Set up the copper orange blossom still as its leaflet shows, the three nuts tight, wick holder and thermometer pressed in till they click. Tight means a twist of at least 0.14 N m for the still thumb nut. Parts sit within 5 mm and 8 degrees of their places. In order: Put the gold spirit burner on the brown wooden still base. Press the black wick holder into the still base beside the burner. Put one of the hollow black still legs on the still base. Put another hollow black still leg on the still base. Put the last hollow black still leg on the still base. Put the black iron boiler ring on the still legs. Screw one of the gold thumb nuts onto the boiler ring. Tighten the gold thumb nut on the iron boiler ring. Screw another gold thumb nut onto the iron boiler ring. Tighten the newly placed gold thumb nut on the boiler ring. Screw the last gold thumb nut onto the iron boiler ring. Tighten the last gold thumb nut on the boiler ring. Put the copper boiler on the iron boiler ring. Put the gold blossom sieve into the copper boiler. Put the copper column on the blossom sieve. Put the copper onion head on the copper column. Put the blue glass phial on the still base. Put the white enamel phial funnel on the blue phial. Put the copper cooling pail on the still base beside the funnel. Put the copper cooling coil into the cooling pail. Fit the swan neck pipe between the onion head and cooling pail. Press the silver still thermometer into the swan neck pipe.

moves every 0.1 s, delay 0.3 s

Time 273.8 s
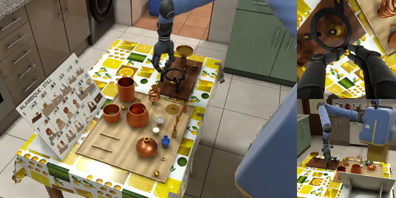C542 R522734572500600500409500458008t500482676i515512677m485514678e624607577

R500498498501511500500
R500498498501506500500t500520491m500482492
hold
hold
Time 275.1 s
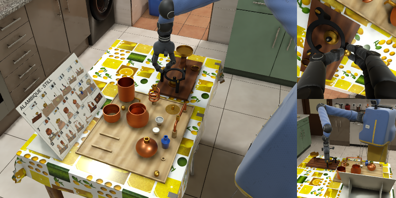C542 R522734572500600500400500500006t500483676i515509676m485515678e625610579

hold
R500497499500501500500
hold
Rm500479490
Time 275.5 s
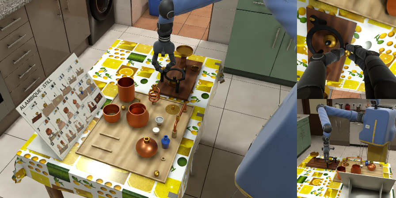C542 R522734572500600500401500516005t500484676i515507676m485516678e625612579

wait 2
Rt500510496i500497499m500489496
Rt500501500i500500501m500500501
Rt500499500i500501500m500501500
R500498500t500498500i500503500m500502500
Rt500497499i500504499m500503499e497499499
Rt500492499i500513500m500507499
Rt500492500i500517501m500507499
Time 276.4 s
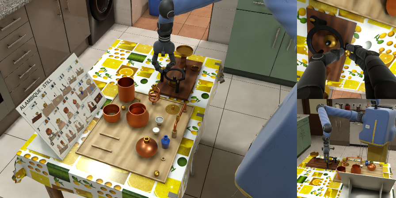C542 R522733572500600500401500517009t500482677i515508677m485518679e625612579

Rt500496501i500516501m500504500
Ri500506501m500501500
Ri500500501m500499500
hold
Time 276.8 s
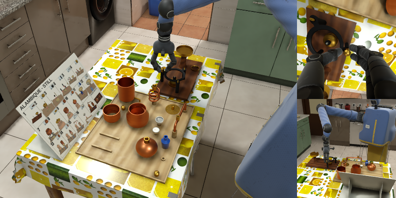C542 R522733572500600500401500517024t500475676i515519677m485524678e625611579

hold
hold
R500495498500499500500
R500491498500498500500
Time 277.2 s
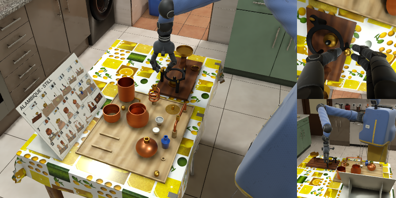C542 R522733572500600500401500517028t500474677i515525678m485525678e625611579

R500484499500496500500
R501478499500494500500
R500473498500492500500
R499472496500490500500
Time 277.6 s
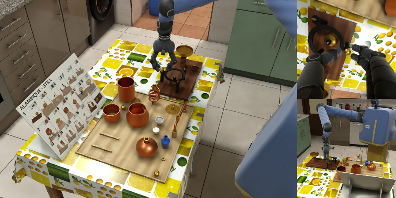C542 R522732572500600500401500515028t500474677i515524678m485524678e625610579

R498475492500488499500e497484493
R498482486500486499500e496485493
R498487479500484500500e496490494
R499491474500483500500e495493495
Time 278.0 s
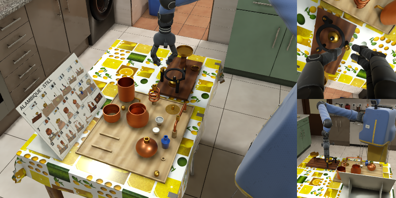C542 R522720571499600500400499501027t500474677i515524678m485524678e627605577

R499493471500482500500e493493495
R498494471500482500500
R498494471500482500500
R499493470500482500500
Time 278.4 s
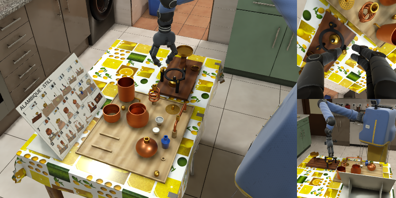C542 R521715562500600500403500476027t500474677i515524678m485524678e626598574

R499493471500482500500
R498494471500482500500
R498497467499482499500e489493492
R498498464499482499500e487493490
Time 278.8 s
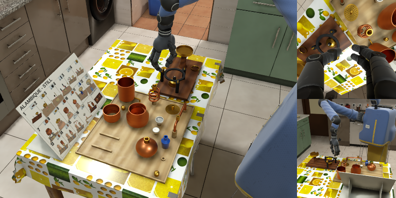C542 R520713549499600500414500450027t500474677i515524678m485524678e623595572

R497499460500482500500e485495491
R496499457500482500500e483496491
R496500457500482500500e481497490
R496501458500482500500e481498490
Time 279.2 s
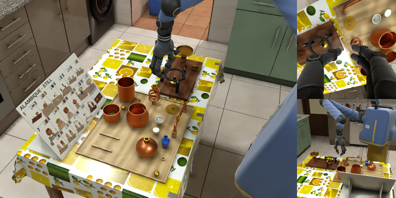C542 R519712535500600500431500428027t500474677i515524678m485524678e618591568

R497501458499482500500e481497489
R497502458499482500500
R497501458499482500500
R496501456500482500500
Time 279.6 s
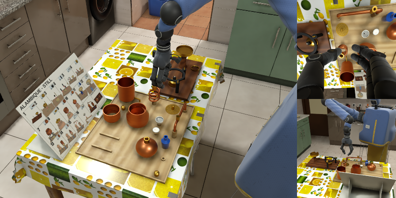C542 R517713516500600501454500411027t500474677i515524678m485524678e610588563

R496500456500482500500e477496483
R496500456499482500500e477495482
R497500456499482500500
R497501458500482500500
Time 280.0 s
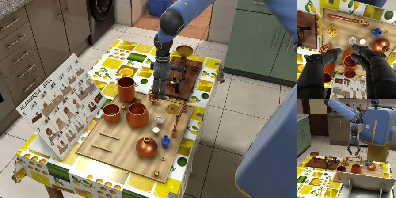C542 R516714500500600500477500403027t500474677i515524678m485524678e600586556

R497501457500481500500
R496500457499482500500
R497500456499482500500e478497477
R497500457500482500500e478495474
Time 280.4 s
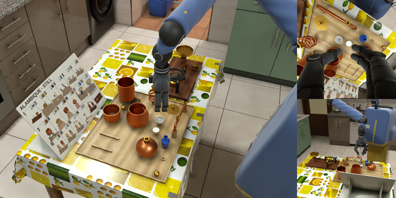C542 R514715479500600500509501400027t500474677i515524678m485524678e589583547

R496500458500482500500e478497475
R496500458499482500500e479499475
R496500459499482500500
R497501459500482500500
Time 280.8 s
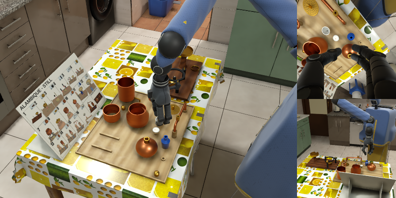C542 R513715460500600500537500407027t500474677i515524678m485524678e578581535

R498502458500482500500
R498502458500482500500
R498505463499483500500
R498509469499484500500e484503477
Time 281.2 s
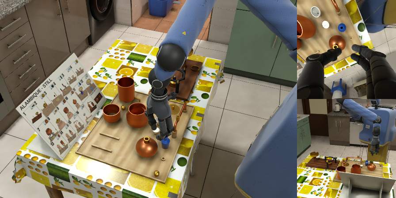C542 R511716442500600500561500421027t500474677i515524678m485524678e569580523

R498512477500486501500
R499513483500488501500
R500515488499489500500
R501517492499490500500
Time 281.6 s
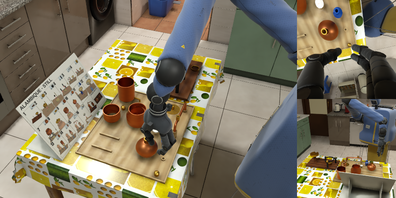C542 R510719427501600500580500439027t500474677i515524678m485524678e560580510

R501520494500491500500
R501522496500491501500
R500524498500490501500
R501524500500490500500e491512497
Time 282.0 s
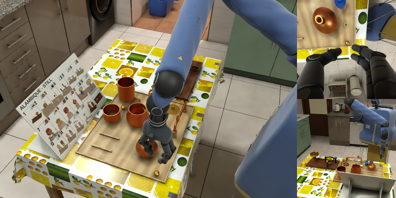C542 R510727422501600500588499453027t500474677i515524678m485524678e555584505

R501524500500491500500e492512496
R501522499500492501500e492512497
R501515499500494501500
R501507499500497500500
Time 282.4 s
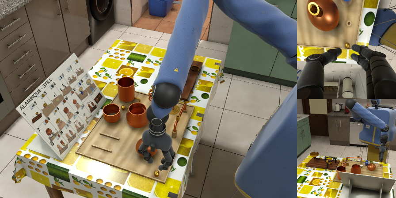C542 R510738422501600500595499467027t500474677i515524678m485524678e550589502

R501503499500499500500
hold
hold
hold
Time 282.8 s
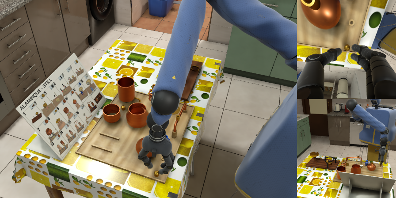C542 R510744421500600500597500474027t500474677i515524678m485524678e548593501

hold
R501499500
hold
R501500500
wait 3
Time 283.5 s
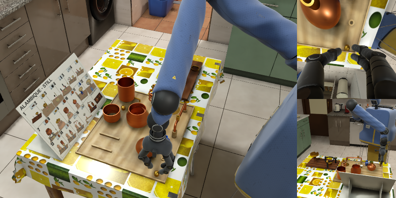C542 R510744422500600500597500474027t500474677i515524678m485524678e548593501

R500501499500497500500
R499504499500495500500
R500507499500493500500
R500508498500491500500
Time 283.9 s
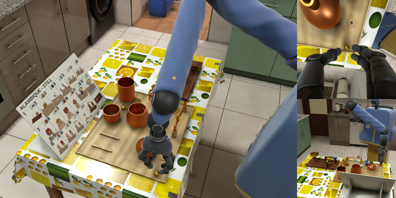C542 R510744422500600500597500475027t500474677i515524678m485524678e548593501

R500508498500491500500
R500508499500493500500
R500507500
R500506500
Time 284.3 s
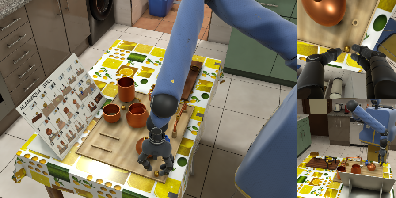C542 R509748421500600500599500487027t500474677i515524678m485524678e546595500

R501506499
R501506499
R500505499
R500504500e498511506
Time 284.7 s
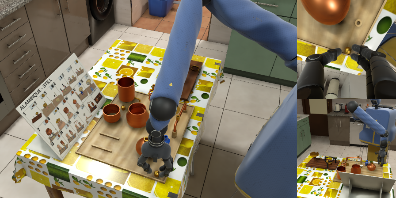C542 R509751421501600500600499491027t500474677i515524678m485524678e545597499

Re499510507
hold
hold
hold
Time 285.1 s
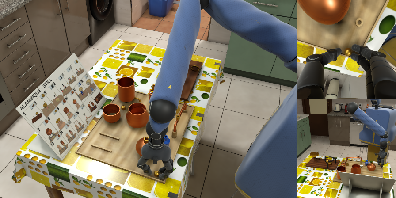C542 R509754421501600500600499491027t500474677i515524678m485524678e544600500

R501499499t500505500i500495500m500495500
hold
Rt500505500i500495500m500495500
Rt500505500i500495500m500495500
Rt500505500i500495500m500495500
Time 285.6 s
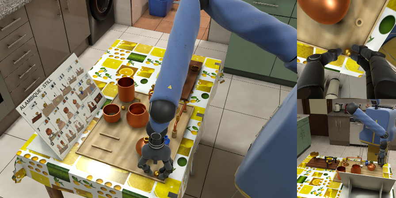C542 R509754421500600500600500491023t500477677i515522678m485522678e544601500

Rt500505500i500494500m500495500
Rt500500499i500494500m500500499
Rt500504499i500498499m500497499
Rt500509497i500496498m500494498
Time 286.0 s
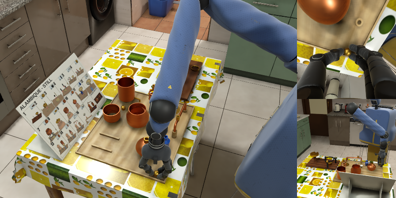C542 R509754421500600500600499491012t500482677i515516678m485517679e544601500

Rt500510496i500495497m500493498
hold
Ri500493497m500492497
Rt500508497
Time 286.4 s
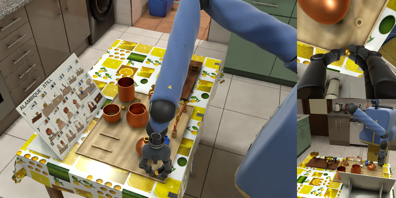C542 R509754421500600500600499491010t500483677i515515678m485517678e544601500

Ri500494498
hold
R501497499
R501494499
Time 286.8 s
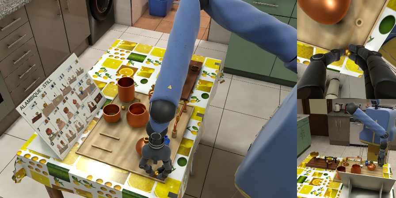C542 R509754421500600500600499491010t500484676i515515678m485517678e544601500

R501488499
R500481499
R500473499
R501466499
